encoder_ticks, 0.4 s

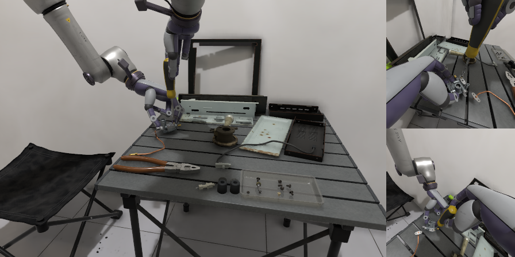R joints -10 68 97 -47 -17 9, 592 17 181, -2 17 -99, 67 73 11, 14, tips 14 36 136, 24 70 139, 5 63 137, -11 28 71. L joints 17 95 62 -112 -35 83, 602 62 23, -30 -55 -78, -88 48 1, 30, tips 18 -29 136, 24 -74 137, 6 -79 137, -11 -28 70. Camera 145 -487 320, 66 63 -40, 69 -72 -1
1932,2821,3156,1510,1853,2155,14,14,36,136,24,70,139,5,63,137,-11,28,71,2241,3124,2749,778,1654,2995,30,18,-29,136,24,-74,137,6,-79,137,-11,-28,70

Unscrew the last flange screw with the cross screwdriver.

2019,2853,3062,851,1803,2563,0,15,55,130,23,51,132,5,61,136,-11,28,71,2242,3132,2743,777,1654,2991,15,12,-46,131,25,-70,136,4,-64,131,-11,-28,71
